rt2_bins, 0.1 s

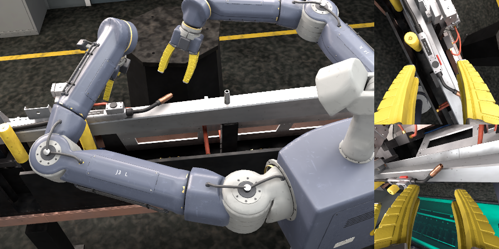R 601 232 1194, -10 43 -90, -57 -76 -30, 68. L 597 450 1228, 35 25 -90, 82 -54 17, 79. Camera -341 451 2008, 65 -17 -74, -32 -95 -6

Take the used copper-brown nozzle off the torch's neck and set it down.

0 131 132 122 114 134 105 114 130 128 121 128 135 141 86
